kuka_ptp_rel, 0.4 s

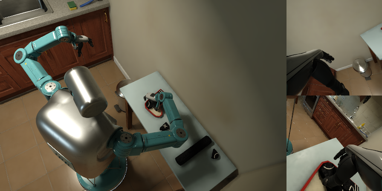R joints 76 44 -83 93 98 -52 -42, 494 -135 857, 0 0 -100, 15 99 0, 47, tips 15 4 124, 15 89 126, 6 44 74. L joints 95 83 -55 124 83 -88 39, 431 368 1130, 0 0 -100, -100 0 0, 96, tips 15 12 123, 21 -106 124, 4 -106 125. Torso joints 284. Base. Camera -112 -418 2055, 45 25 -86, 58 -82 6

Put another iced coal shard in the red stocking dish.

R: PTP_REL {A1 2.41, A2 1.63, A3 2.83, A4 -4.41, A5 11.89, A6 -15.15, A7 -23.89}
R: GRIP(58.5)
R: SET_thumb({thumb_x 0.0, thumb_y -2.7, thumb_z 0.0})
R: SET_index({index_x 0.0, index_y 3.3, index_z 0.0})
L: PTP_REL {A1 -0.06, A2 0.01, A3 -0.05, A4 -0.01, A5 -0.05, A6 0.07, A7 0.00}
